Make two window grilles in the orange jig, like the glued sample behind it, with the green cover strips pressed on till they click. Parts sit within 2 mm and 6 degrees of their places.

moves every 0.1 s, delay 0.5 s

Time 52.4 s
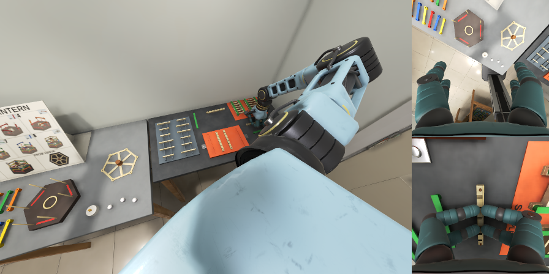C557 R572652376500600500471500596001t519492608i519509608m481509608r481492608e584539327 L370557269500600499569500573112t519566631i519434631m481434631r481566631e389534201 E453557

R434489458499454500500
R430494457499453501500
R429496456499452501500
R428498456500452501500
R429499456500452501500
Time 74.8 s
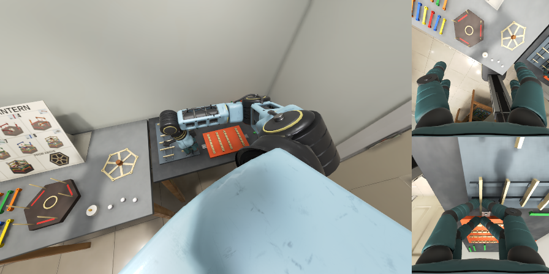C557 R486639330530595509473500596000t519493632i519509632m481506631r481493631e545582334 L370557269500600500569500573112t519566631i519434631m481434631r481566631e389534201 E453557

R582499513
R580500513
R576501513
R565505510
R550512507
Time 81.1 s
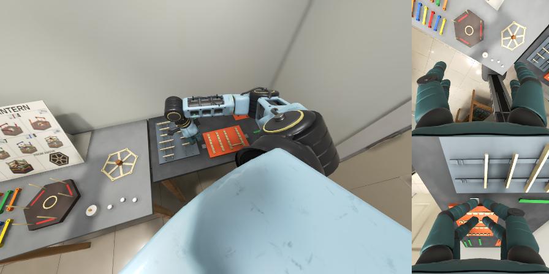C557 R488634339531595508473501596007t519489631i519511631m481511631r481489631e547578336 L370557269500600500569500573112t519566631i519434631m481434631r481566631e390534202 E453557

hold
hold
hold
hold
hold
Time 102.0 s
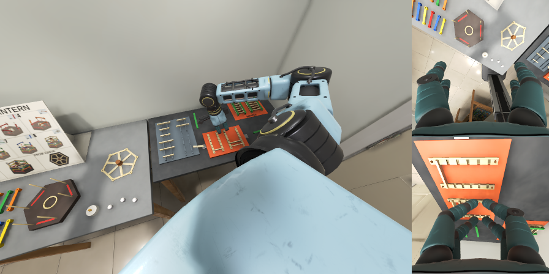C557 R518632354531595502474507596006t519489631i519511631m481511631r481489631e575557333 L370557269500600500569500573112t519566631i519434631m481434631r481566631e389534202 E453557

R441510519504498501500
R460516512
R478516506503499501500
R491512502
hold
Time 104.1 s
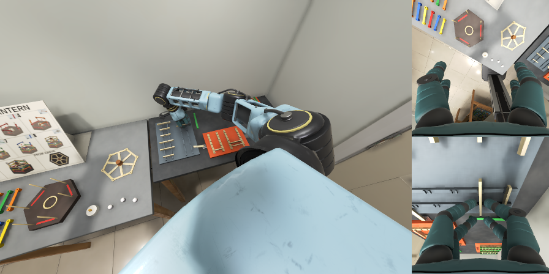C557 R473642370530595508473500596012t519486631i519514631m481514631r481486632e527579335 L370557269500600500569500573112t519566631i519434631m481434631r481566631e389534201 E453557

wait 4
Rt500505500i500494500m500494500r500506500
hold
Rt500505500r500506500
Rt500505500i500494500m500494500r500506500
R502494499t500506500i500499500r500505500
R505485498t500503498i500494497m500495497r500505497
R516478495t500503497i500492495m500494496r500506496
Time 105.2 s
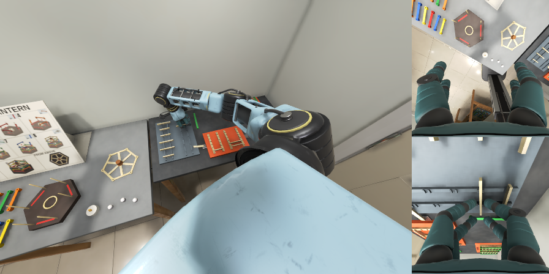C557 R474642370530595508473500596010t519487631i519513631m481513631r481487632e527579335 L370557269500600500569500573112t519566631i519434631m481434631r481566631e389534201 E453557

R535475490499500500500t500504497i500488495m500492496r500508496e539491509
R556479484498500499500t500506498i500490497r500508497e558489508
R573486478496500499500
R583492474495500498500
R589495473495500498500
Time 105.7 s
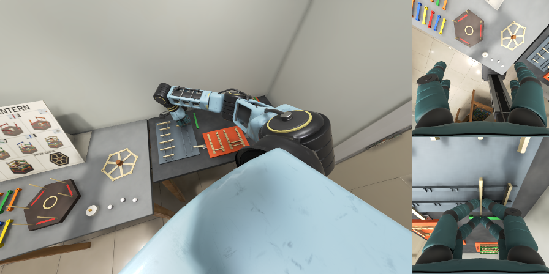C557 R474641370530595509473500596001t519493632i519510632m481506632r481493632e528578335 L370557269500600500569500573112t519566631i519434631m481434631r481566631e390534201 E453557

R591497472495500498500
R592498471495501498500
R590500471495501498500
R587502473495501498500
R575507476
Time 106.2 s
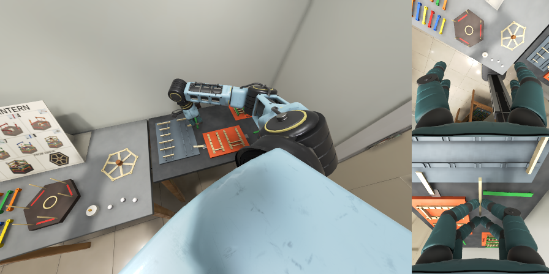C557 R494634364530595507472502596000t519492631i519508632m481506631r481494631e550574337 L370557268500600500569500573112t519566631i519434631m481434631r481566631e389534201 E453557

R559513481
R539516487498500499500
R521514493498500499500
R509510497
hold
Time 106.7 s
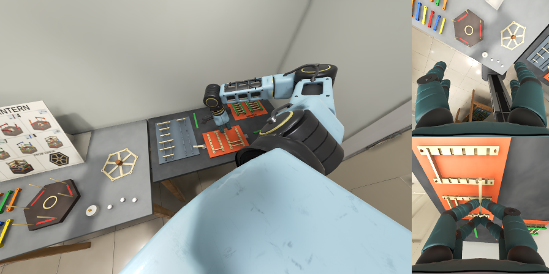C557 R528634353531595502472507596000t519492631i519508632m481506631r481494631e578552332 L370557269500600500569500573112t519566631i519434631m481434631r481566631e389534201 E453557

R501503499
R500501499
hold
hold
hold
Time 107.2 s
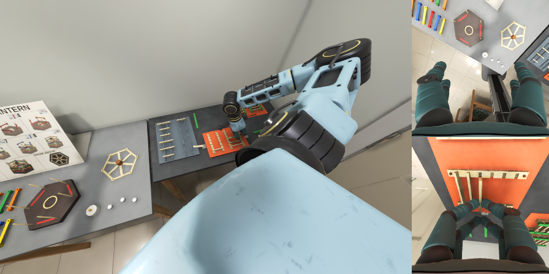C557 R544639349532595499473510596000t519492631i519508632m481506631r481494631e583540329 L370557269500600500569500573112t519566631i519434631m481434631r481566631e389534202 E453557

hold
R500500499
R499502498
R499504498500499500500
R499506498
R500505499
R500504499
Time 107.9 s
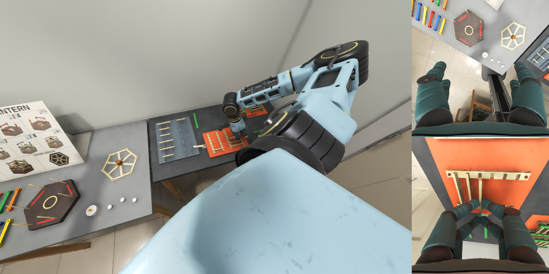C557 R544640349533595499473511596000t519492631i519508632m481506631r481494631e582541329 L370557269500600500569500573112t519566631i519434631m481434631r481566631e389534202 E453557

R500503499
hold
R500502498
Ri500490495r500508497
hold
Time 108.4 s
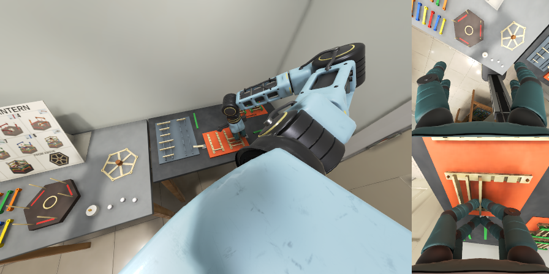C557 R543642348533594499472511595000t519492631i519508632m481506631r481494631e582543329 L370557269500600500569500573112t519566631i519434631m481434631r481566631e389534202 E453557

hold
hold
Rt500504499i500492497m500494498r500506498
Rt500501499i500497499m500498499r500502499
Rt500499500i500501500m500501500r500499500
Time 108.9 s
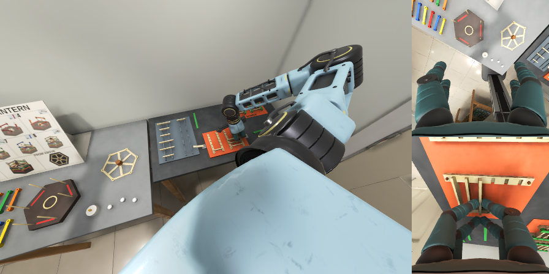C557 R543643348533595499472511595000t519492631i519508632m481506631r481494631e582544329 L370557269500600500569500573112t519566631i519434631m481434631r481566631e389534202 E453557

Rt500497500i500503500m500503500r500497500
Rt500497500i500504500m500503500r500497500
hold
hold
Ri500503501
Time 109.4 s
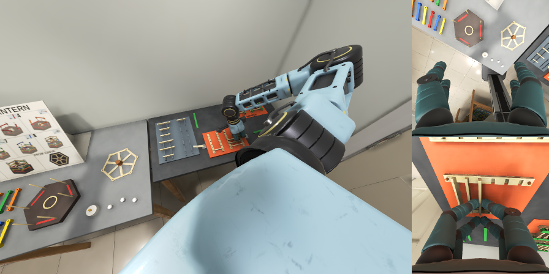C557 R543643348533595499472511595000t519492632i519508632m481506631r481494632e582544329 L370557269500600500569500573112t519566631i519434631m481434631r481566631e389534202 E453557

R500498499t500499500
R499489500i500503501
R496479501
R482471507501500500500i500501500m500501500r500498500
R464469514502500501500t500501500i500499500
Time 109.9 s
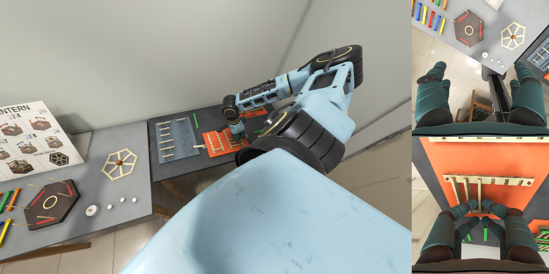C557 R543643348533595499472511595005t519489631i519510631m481510631r481491632e582544329 L370557269500600500569500573112t519566631i519434631m481434631r481566631e389534202 E453557

R445475524503500501500
R431484531503500501500i500499500e466564517
R423492534503501501500i500499499r500500499e450572519
R419496535503501501500e437567518
R417498534504500501500e426556516
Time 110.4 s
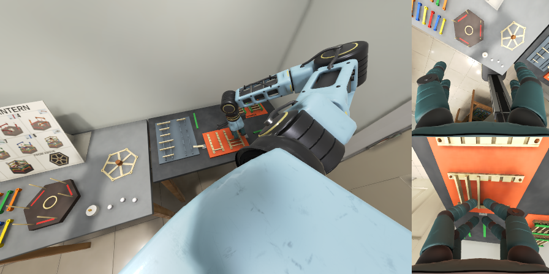C557 R540637350532595500472510595009t519488631i519513632m481510631r481490632e582542329 L370557269500600500569500573112t519566631i519434631m481434631r481566631e389534202 E453557

R417498532504500501500
R416499532505499501500
R416499532505499501500
R420502530505499501500
R427506527
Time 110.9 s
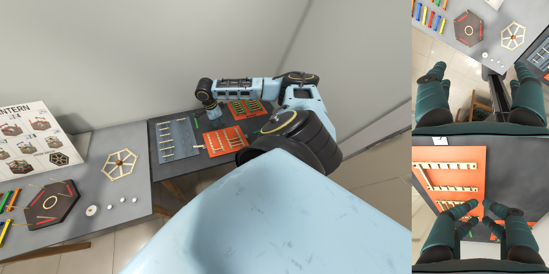C557 R514632362531595502473507596006t519489631i519511631m481511631r481489631e570562334 L370557269500600500569500573112t519566631i519434631m481434631r481566631e389534201 E453557

R445512519504499501500
R465516512
R483514505
R494509502
hold
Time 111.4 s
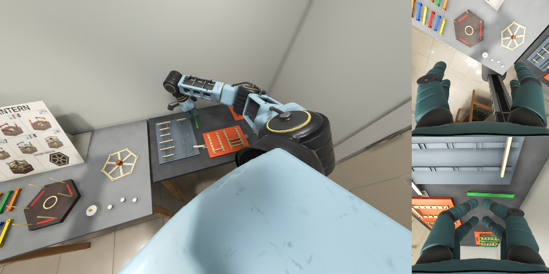C557 R483633375530595505473503596006t519489631i519511631m481511631r481489631e538575338 L370557269500600500569500573112t519566631i519434631m481434631r481566631e389534201 E453557

hold
R500500499501500500500
hold
hold
R501505499t500497500i500503500m500503500r500497500
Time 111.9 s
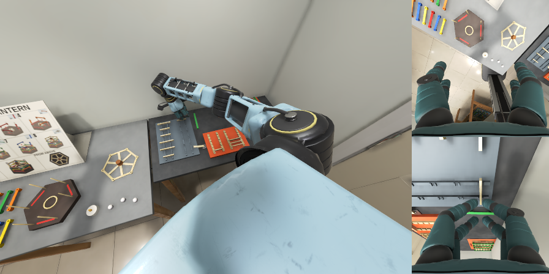C557 R471637380530595508473501596006t519489631i519511631m481511631r481489631e519575335 L370557268500600500569500573112t519566631i519434631m481434631r481566631e389534201 E453557

R500511499
R501513498
R501511499
R501507499
hold
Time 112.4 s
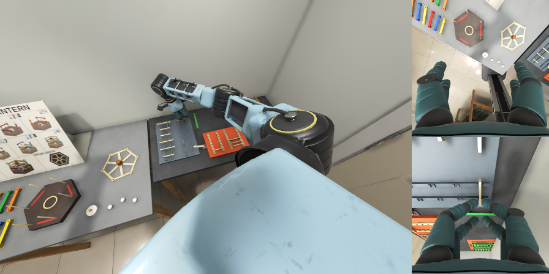C557 R471638380530595509473500596006t519489631i519511631m481511631r481489631e519575335 L370557268500600500569500573112t519566631i519434631m481434631r481566631e390534201 E453557

hold
hold
hold
Rt500506500i500495500m500494500r500504500
hold
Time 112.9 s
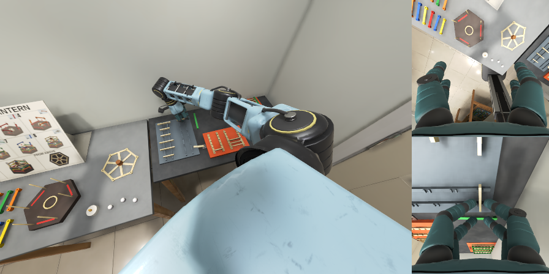C557 R471642380530595509473500596012t519486631i519514631m481514631r481486631e518576334 L370557268500600500569500573112t519566631i519434631m481434631r481566631e390534201 E453557

Rt500506500i500495500m500494500r500504500
Rt500506500i500495500m500494500r500504500
R502495498t500501500i500499500r500504500
R503488498r500504500
R511481491499500500500i500500499r500505500
R523477481t500506498i500494498m500494497r500504498
R538479468498500499500t500508497i500491497m500492496r500506497e554502510
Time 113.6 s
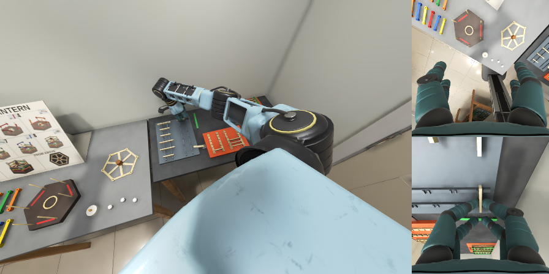C557 R471642380530595509473500596003t519491631i519510631m481509631r481489631e517576334 L370557268500600500569500573112t519566631i519434631m481434631r481566631e389534201 E453557

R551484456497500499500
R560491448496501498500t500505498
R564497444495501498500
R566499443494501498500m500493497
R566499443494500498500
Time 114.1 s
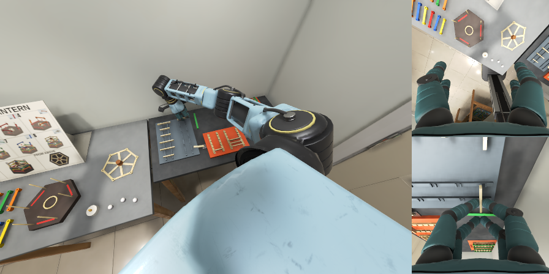C557 R473638378530595509472500596001t519492632i519510631m481506632r481493631e523576335 L370557268500600500569500573112t519566631i519434631m481434631r481566631e390534201 E453557

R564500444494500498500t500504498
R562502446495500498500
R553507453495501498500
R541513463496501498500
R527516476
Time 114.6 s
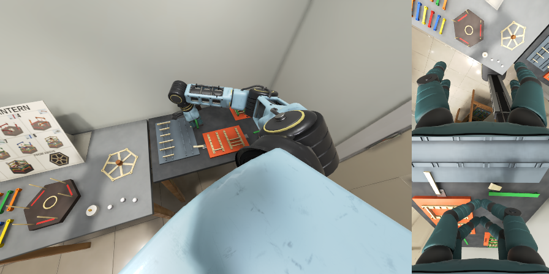C557 R494634360530595506472503596000t519495631i519507631m481505631r481493631e551576336 L370557269500600500569500573112t519566631i519434631m481434631r481566631e389534201 E453557

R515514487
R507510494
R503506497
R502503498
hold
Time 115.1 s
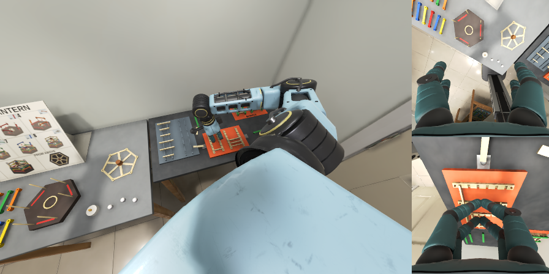C557 R515636340532595501472508596000t519495630i519507631m481505631r481493631e572565333 L370557269500600500569500573112t519566631i519434631m481434631r481566631e389534202 E453557

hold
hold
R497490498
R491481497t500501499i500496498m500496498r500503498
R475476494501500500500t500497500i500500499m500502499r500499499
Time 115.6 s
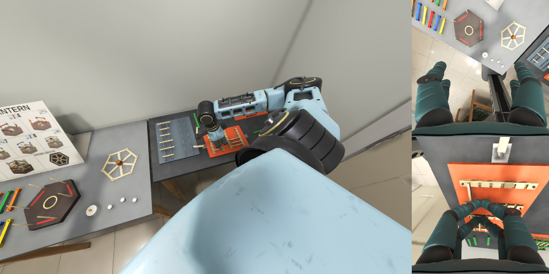C557 R519640337533595499473510596000t519495630i519507631m481505631r481493631e574564332 L370557269500600500569500573112t519566631i519434631m481434631r481566631e389534202 E453557

R459479490502500501500t500494501i500503500m500506500r500497500e469527506
R442486486503500501500i500504500e452541506
R431493482504500501500e438541507
R424497479504500501500e426531509
R421498479504500501500e420515511
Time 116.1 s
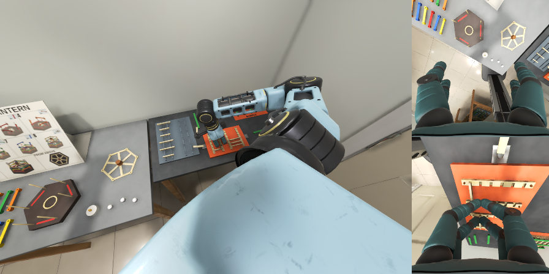C557 R518637337532595499473510596000t519495630i519507631m481505631r481492631e573564332 L370557269500600500569500573112t519566631i519434631m481434631r481566631e389534202 E453557

R420499479504499501500e417499512
R422500479505499502500e417488509
R429503481505499502500e424486502
R439507484504500502500e436491494
R456512488503500502500
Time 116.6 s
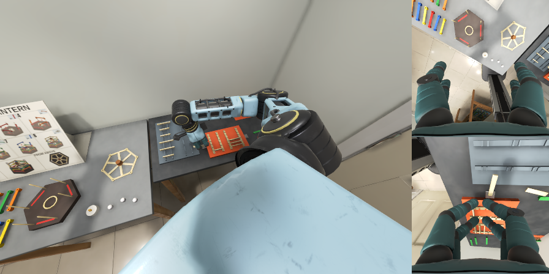C557 R495633331532595502473507596006t519489631i519511631m481511631r481490631e556576334 L370557269500600500569500573112t519566631i519434631m481434631r481566631e389534201 E453557

R472515491
R486513495
hold
hold
hold
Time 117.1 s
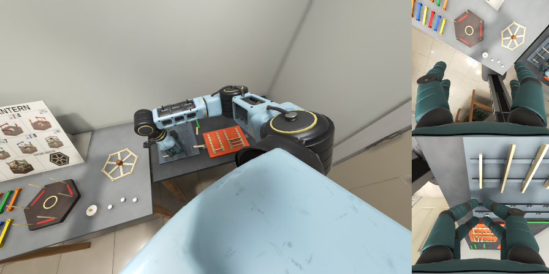C557 R466635324531595508473501596006t519489631i519511631m481511631r481490631e526575337 L370557269500600500569500573112t519566631i519434631m481434631r481566631e390534201 E453557

hold
hold
R501505500t500497500i500503500m500503500r500496500
R501510500
R501512500i500502500
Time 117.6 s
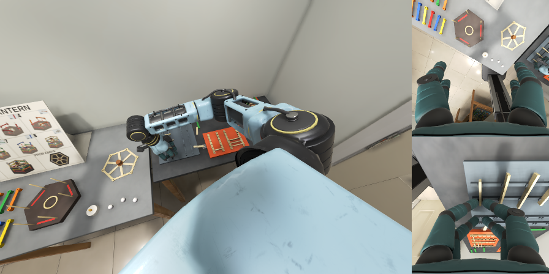C557 R461638323530595509472500596006t519489631i519511631m481511631r481490631e518576334 L370557269500600500569500573112t519566631i519434631m481434631r481566631e389534201 E453557

R501510500
R501506500
hold
R501501499
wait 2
Rt500506500i500495500m500494500r500504500
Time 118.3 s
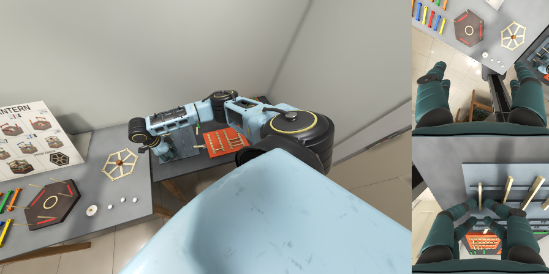C557 R461642323530595509472500596011t519486631i519514631m481513631r481486631e518577334 L370557269500600500569500573112t519566631i519434631m481434631r481566631e389534201 E453557

hold
Rt500506500i500495500r500504500
Rt500506500i500495500m500494500r500504500
R501499500t500501499i500499500r500504500
R501497500r500504500
R502492500i500500499r500505500
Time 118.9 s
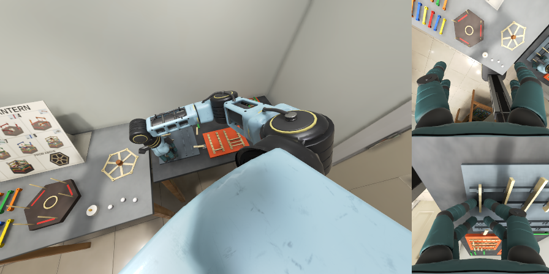C557 R461643323530595509472500596010t519487631i519513631m481513631r481486631e518578333 L370557269500600500569500573112t519566631i519434631m481434631r481566631e389534201 E453557

R504485500t500505499i500495498m500496498r500503499
R512480502t500507498i500491497m500492496r500506497
R526479505499500500500
R542483510498500499500i500491497
R558488514497501499500
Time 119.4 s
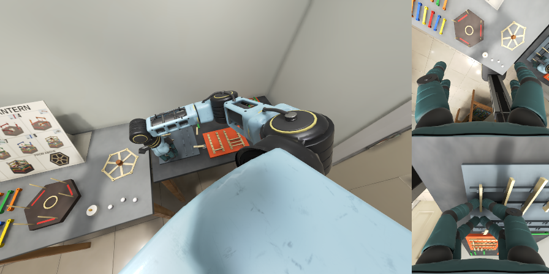C557 R461642323530595509472500596002t519492631i519510632m481506632r481491631e518577334 L370557269500600500569500573112t519566631i519434631m481434631r481566631e389534201 E453557

R570494518496501498500
R577497519496500498500e572479510
R581499518495500498500
R582499518495500498500
R580500517
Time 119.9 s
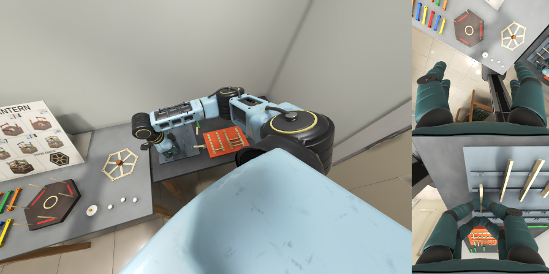C557 R467636324529595508472500596000t519494631i519509632m481505631r481493631e525575337 L370557269500600500569500573112t519566631i519434631m481434631r481566631e390534201 E453557

R575502517496500498500
R564507514497500498500
R549513511497500498500
R532515507
R517512505
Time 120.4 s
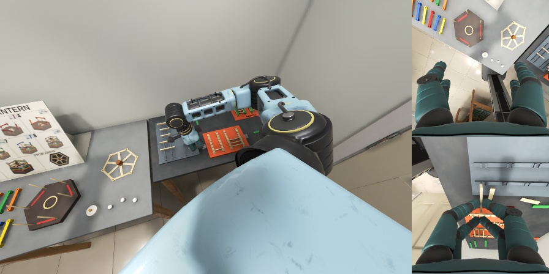C557 R495634331530595503472505596000t519494631i519509632m481505631r481492631e552567340 L370557269500600500569500573112t519566631i519434631m481434631r481566631e389534201 E453557

R508508502
R503505500
R501504499
R501502499
hold
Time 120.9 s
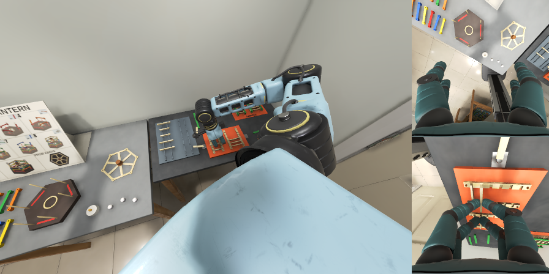C557 R518638337532595499473510596000t519494631i519509632m481505631r481492631e571557335 L370557269500600500569500573112t519566631i519434631m481434631r481566631e389534202 E453557

hold
R500500499
R500501498
R501503497
R501504497
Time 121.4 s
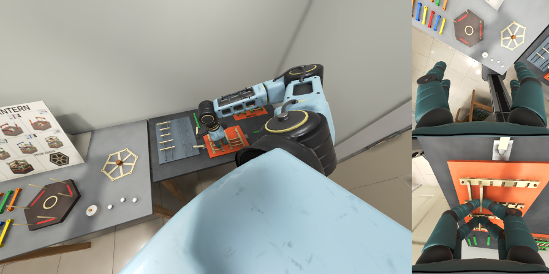C557 R520640337533595499473510596000t519494631i519509632m481505631r481492631e572557335 L370557269500600500569500573112t519566631i519434631m481434631r481566631e389534202 E453557

R501505497
R500504498
R500504499
R500503499
R501503499
hold
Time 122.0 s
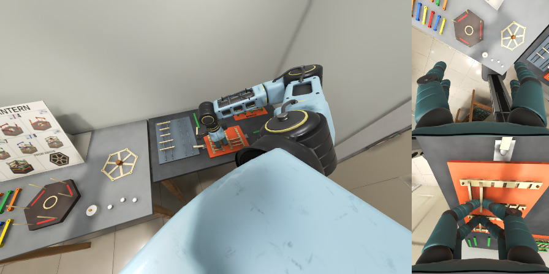C557 R520641337533595499473510596000t519494631i519509632m481505631r481492631e572557335 L370557269500600500569500573112t519566631i519434631m481434631r481566631e389534202 E453557

hold
hold
Rt500502499i500495498m500497499r500503499
Rt500499500i500499500m500501500r500501500
Rt500498500i500502500m500502500r500498500
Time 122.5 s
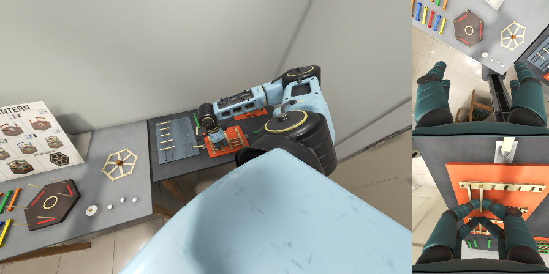C557 R520643337533595499473510596000t519494631i519509632m481505631r481492631e571558335 L370557269500600500569500573112t519566631i519434631m481434631r481566631e389534201 E453557

Rt500496500i500505500m500504500r500496500
Rr500498500
R500500500t500498500
Rt500498500
Ri500503501
R500495499
R499486498i500503501
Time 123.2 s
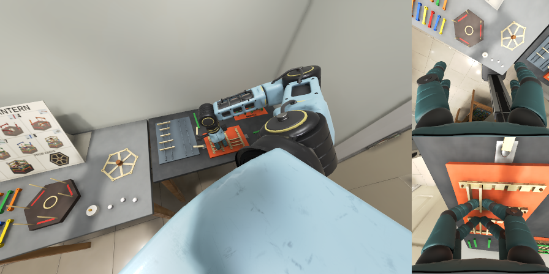C557 R520643337532595499473510596003t519491631i519510631m481507631r481491631e571558335 L370557269500600500569500573112t519566631i519434631m481434631r481566631e389534202 E453557

R489477498t500498501
R473471497502501500500i500498500m500502500
R453474495t500501500
R435481495503500501500t500501500r500499500e448524516
R423489494504500501500i500498500
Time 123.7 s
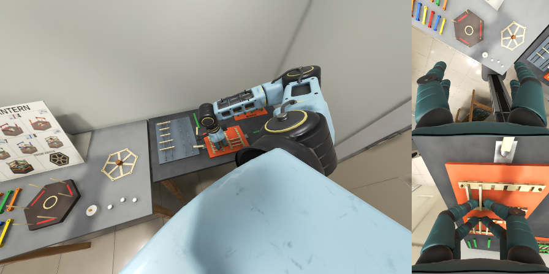C557 R520643337532595499473510596008t519489631i519514632m481509631r481490631e571558335 L370557269500600500569500573112t519566631i519434631m481434631r481566631e389534201 E453557

R417495493
R414497493505500501500
R413497494505499502500
R416499494505499502500
R423503494504499502500
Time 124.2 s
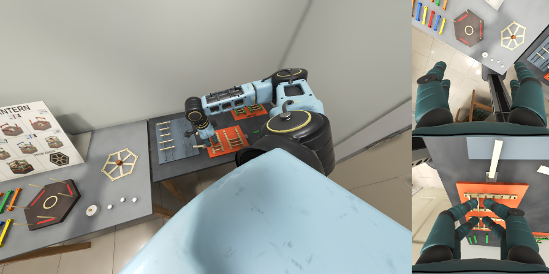C557 R505634336532595501473508596007t519489632i519512632m481511631r481489631e564561338 L370557269500600500569500573112t519566631i519434631m481434631r481566631e389534202 E453557

R438510494504500502500
R457516496
R475517497
R489512499
hold
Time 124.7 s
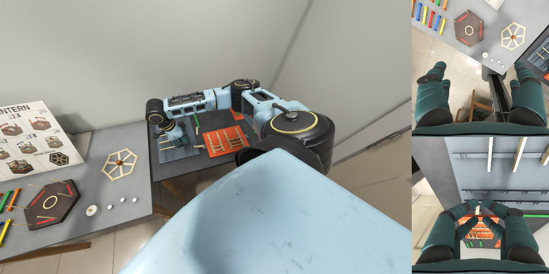C557 R473633334532595506473503596006t519489632i519511632m481511631r481489631e534571340 L370557269500600500569500573112t519566631i519434631m481434631r481566631e389534201 E453557

hold
hold
hold
hold
R502506499t500497500i500503500m500503500r500497500
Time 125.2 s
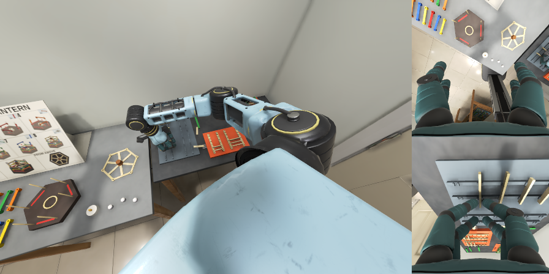C557 R458638333531595508473500596006t519489632i519511632m481511631r481489631e517574335 L370557269500600500569500573112t519566631i519434631m481434631r481566631e390534201 E453557

R502511499
R501514498
R500511499
R500507499
hold
R501501499
hold
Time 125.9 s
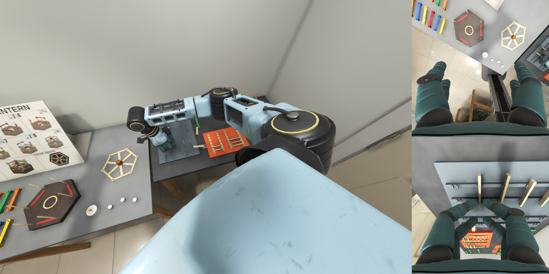C557 R458639333530595509473500596010t519487632i519513632m481513631r481487631e517575334 L370557269500600500569500573112t519566631i519434631m481434631r481566631e390534201 E453557

hold
Rt500506500i500493500m500494500r500505500
hold
Rt500506500i500493500m500494500r500505500
Rt500506499i500494499m500494499r500505500
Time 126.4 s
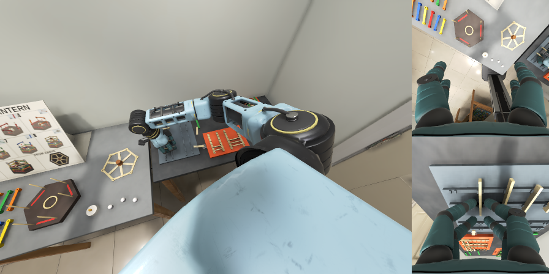C557 R458643333530595509473500596012t519486632i519514632m481514632r481486631e516576334 L370557269500600500569500573112t519566631i519434631m481434631r481566631e390534201 E453557

R501498500t500501499i500498499r500505500
R502496500t500504498i500494497r500503498
R502491500t500506497i500490495m500494497r500506497
R504484500i500490496e502491505
R511478502
R525476505499500500500
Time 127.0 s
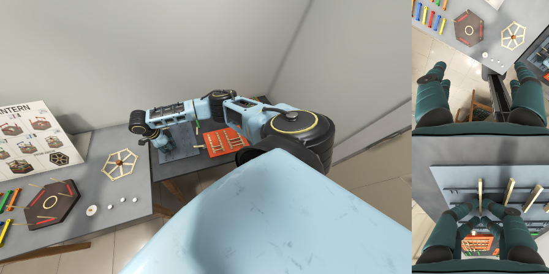C557 R458642333530595509473500596001t519492632i519509632m481507631r481492631e516576334 L370557269500600500569500573112t519566631i519434631m481434631r481566631e390534201 E453557

R543479508498500499500
R559485512
R571492515497500499500
R577496517497500499500
R580499519497500498500
